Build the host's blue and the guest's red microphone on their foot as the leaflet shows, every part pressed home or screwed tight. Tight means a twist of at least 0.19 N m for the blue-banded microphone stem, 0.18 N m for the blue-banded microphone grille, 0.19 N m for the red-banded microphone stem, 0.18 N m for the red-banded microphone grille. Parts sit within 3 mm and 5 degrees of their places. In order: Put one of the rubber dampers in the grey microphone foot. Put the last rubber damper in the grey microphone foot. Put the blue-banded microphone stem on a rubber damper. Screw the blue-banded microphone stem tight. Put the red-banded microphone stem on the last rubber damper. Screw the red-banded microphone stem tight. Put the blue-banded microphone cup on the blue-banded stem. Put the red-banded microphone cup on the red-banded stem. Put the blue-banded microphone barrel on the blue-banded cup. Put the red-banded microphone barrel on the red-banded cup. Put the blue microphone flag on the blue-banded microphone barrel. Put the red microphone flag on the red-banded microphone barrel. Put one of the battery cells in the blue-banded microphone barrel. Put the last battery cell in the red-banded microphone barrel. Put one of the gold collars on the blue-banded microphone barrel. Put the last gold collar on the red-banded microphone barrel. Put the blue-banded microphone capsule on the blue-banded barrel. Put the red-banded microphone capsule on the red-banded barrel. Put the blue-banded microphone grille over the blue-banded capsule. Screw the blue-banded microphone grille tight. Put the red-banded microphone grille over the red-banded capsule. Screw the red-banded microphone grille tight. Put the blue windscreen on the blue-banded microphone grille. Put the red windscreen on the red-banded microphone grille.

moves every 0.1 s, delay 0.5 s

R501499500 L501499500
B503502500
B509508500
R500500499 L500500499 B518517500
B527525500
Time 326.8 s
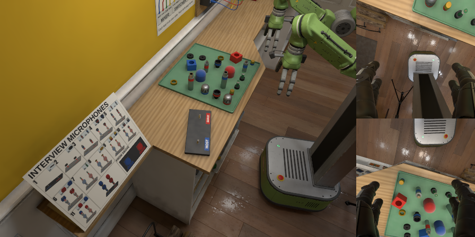C550 R616688540500600500482500402126t518426647i518574647m482574647r482426647e685654523 L609683456499600500518501598126t518574647i518426647m482426647r482574647e675646425

B535531500
B541537500
B545541500
B547543500
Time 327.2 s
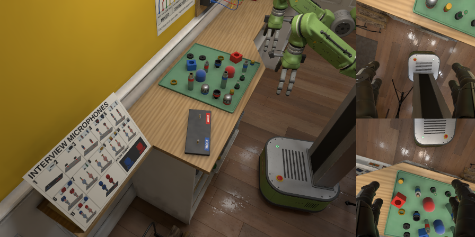C550 R613688538500600499482499402126t518426647i518574647m482574647r482426647e681654521 L606682455498600499518501598126t518574647i518426647m482426647r482574647e670646422

B548544500
B547543500
B544540500
B539536500
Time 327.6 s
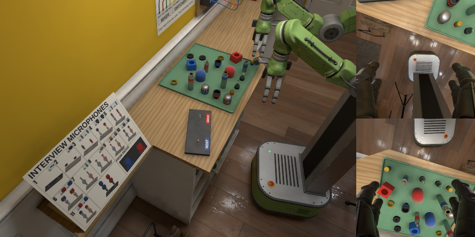C550 R592688525500600500482500402126t518426647i518574647m482574647r482426647e661654509 L585683441499600500518501598126t518574647i518426647m482426647r482574647e651646410

B533530500
B525523500
B517515500
B508507500
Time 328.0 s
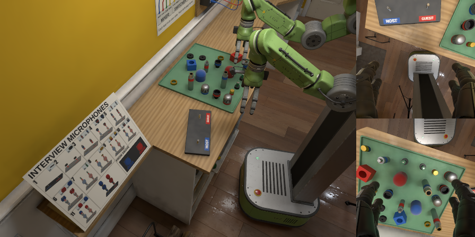C550 R568688510500600500482500402126t518426647i518574647m482574647r482426647e638654494 L562683427499600500518501598126t518574647i518426647m482426647r482574647e628646396

hold
hold
hold
hold
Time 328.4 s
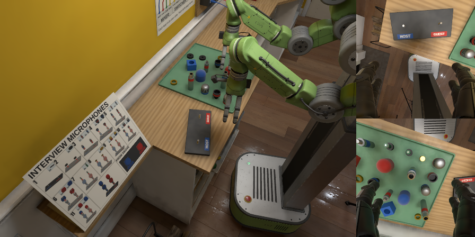C550 R555688502501600500482500402126t518426647i518574647m482574647r482426647e626654486 L548683418499600500518500598126t518574647i518426647m482426647r482574647e615646387

hold
hold
hold
hold
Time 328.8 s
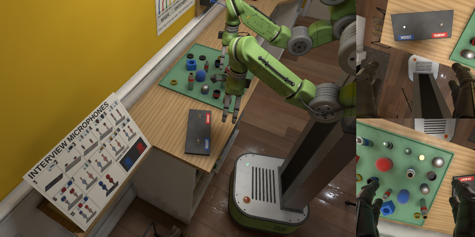C550 R556688502500600500482500402126t518426647i518574647m482574647r482426647e625654486 L549683419499600499518501598126t518574647i518426647m482426647r482574647e614646387

hold
R500499502t500504500i500496500m500496500r500504500 L499500498500498500500
R498500504t500510500i500490500m500490500r500510500 L496502494501496499500
R497501506500501500500t500512500i500489500m500489500r500511500 L492503491502494499500
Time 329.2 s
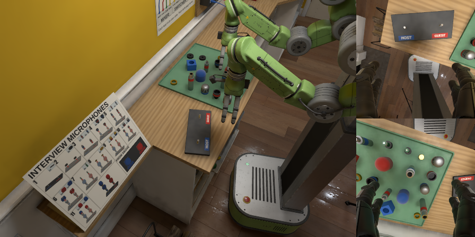C550 R555688502500600500482500402126t518426647i518574647m482574647r482426647e624654486 L548683418499600500518501598126t518574647i518426647m482426647r482574647e614646387

R496501507t500510500i500489500m500489500r500511500e496496502 L490505488502491498500
R495500509500501500500t500507500i500489500m500489500r500511500 L488506485502489498500
R495500512500502500500t500505500i500489500m500489500r500511500 L486506482503487498500
R495501513500502500500t500505500i500489500m500489500r500511500e493498504 L483507480504485498500
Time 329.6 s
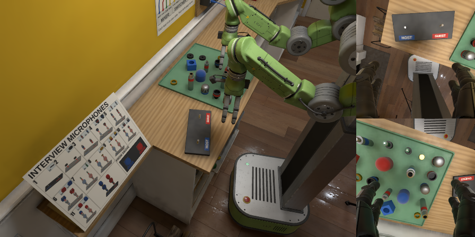C550 R555688503500600500482500402122t518431647i518569647m482569647r482431647e624654486 L548683418499600500515500599126t518574647i518426647m482426647r482574647e614646387

R493501514500502501500t500506500i500489500m500489500r500511500 L482508478504483497500
R492501517501502501500t500507500i500489500m500489500r500511500 L481509476504483497500
R491501519501502500500t500508500i500489500m500489500r500511500 L481509474503483497500
R491501520500503500500t500509500i500489500m500489500r500511500 L483509474503483497500
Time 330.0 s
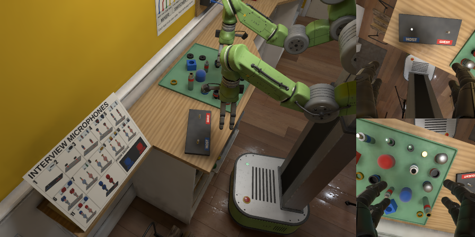C550 R552688507501600499480500402097t518442647i518555647m482555647r482445647e621653487 L542686411502600504499496600126t518574647i518426647m482426647r482574647e610648388

R490501521500503500500t500509500i500488500m500488500r500512500 L486508473503483498500
R489501524501503501500t500509500i500494500m500494500r500506500 L488508472504483498500
R488501525501503501500t500509500i500494500m500494500r500506500 L490508470504483497500
R487501526500503501500t500512500 L492507470503483497500
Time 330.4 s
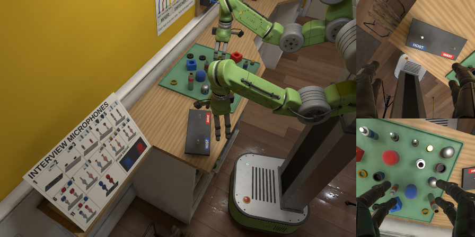C550 R548689514501600500477500403076t518450647i518542647m482542647r482458647e616652490 L533690402506599512474490596126t518574647i518426647m482426647r482574647e603650387

R487501527500503500500t500503499i500492498m500492498r500508498 L494506469503483497500
R487501527501504500500t500511497i500480494m500480494r500520494 L497507469504483497500
R487501527501504501500t500502500i500499500m500499500r500501500 L500506468504483497500
R487501527501503501500t500510498i500493498m500493498r500507498 L504505468503483497500
